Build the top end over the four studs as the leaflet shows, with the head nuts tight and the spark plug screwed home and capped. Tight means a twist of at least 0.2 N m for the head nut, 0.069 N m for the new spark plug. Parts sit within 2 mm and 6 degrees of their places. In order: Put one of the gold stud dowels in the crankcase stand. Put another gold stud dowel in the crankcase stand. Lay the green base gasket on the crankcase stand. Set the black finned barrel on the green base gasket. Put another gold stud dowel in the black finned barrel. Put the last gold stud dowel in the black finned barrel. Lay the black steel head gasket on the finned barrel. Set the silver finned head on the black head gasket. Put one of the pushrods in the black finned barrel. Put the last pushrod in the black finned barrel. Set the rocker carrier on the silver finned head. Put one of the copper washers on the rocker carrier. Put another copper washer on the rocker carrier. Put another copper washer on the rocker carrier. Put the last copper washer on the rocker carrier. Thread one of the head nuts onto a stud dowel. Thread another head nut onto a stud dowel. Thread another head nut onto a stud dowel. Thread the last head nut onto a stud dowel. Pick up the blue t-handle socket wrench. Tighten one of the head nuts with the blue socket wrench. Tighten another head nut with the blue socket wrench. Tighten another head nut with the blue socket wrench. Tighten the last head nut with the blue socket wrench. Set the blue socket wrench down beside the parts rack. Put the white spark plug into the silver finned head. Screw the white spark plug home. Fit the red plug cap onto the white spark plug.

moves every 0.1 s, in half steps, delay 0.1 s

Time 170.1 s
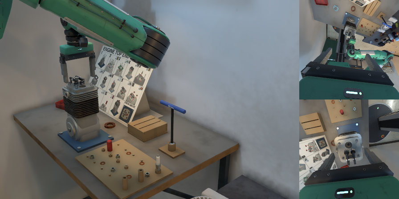C522 R436589533500600500422500437098e499545465 L458513579472583452579491439110e381457589

R560528451
R574550439
R585562431
R589566431500500500460
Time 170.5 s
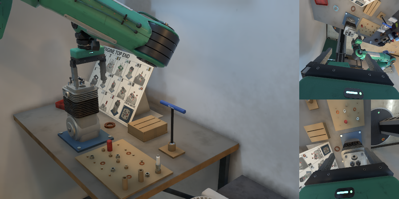C522 R451596521500600500422500437098e505539442 L458513579472583452579491439110e381457589

R589568429500500500460e510458400
R587568429500500500460
R580574436500500498460
R569584446500500498468
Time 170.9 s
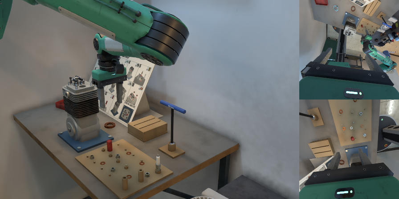C522 R468609507499600500422499437058e506532425 L458513578472583452579491439110e381457589

R547588463
R527590480
R509590491
R499584496
